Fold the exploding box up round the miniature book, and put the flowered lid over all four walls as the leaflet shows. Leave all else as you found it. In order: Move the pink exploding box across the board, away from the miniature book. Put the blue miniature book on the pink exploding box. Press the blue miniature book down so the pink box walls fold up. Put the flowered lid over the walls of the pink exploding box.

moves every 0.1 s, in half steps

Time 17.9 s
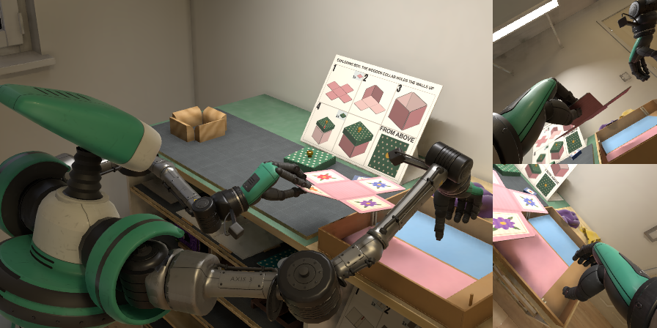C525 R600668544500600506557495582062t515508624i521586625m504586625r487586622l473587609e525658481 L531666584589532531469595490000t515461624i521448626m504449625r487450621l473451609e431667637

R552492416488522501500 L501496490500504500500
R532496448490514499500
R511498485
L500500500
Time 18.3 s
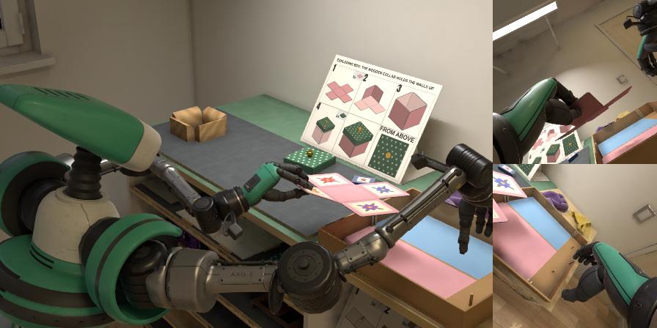C525 R608668532500600500565500576072t514503624i521590625m504590625r487590622l472592608e525656484 L531665582590532530469595491000t515461624i521448626m505449624r488450621l473451609e432667637

hold
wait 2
L498498500
R500498502
L498498500r499499500l501500500
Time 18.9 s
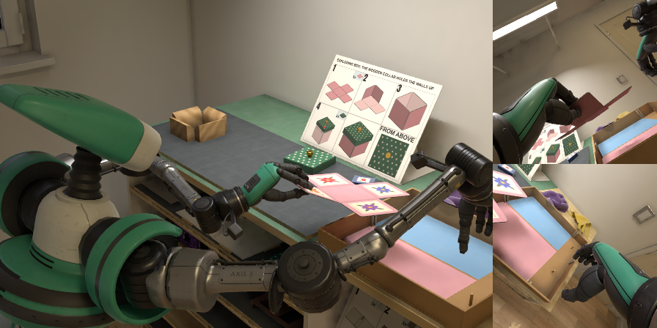C525 R608667533500600500565500576072t514503624i521590625m504590625r487590622l472592608e525656484 L531665582590532530469595491000t515461624i521448626m505449624r488450621l473451609e432667637

L498498500
Lr500501499
hold
B501501502
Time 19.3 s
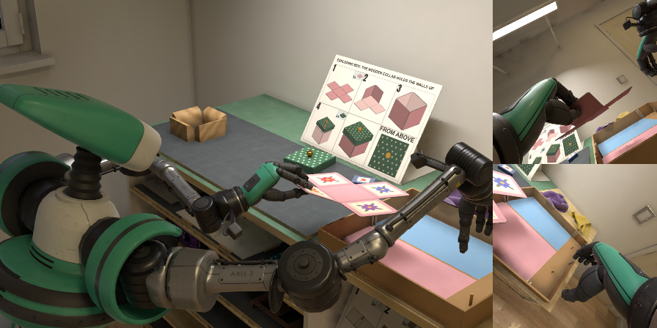C525 R608667533501600500565500576072t514503624i521590625m504590625r487590622l472592608e525656484 L531665582590532530469595491000t515461624i521448626m505449624r488450621l473450609e432666637

B505505505
B510511510
B515518515
B520524520
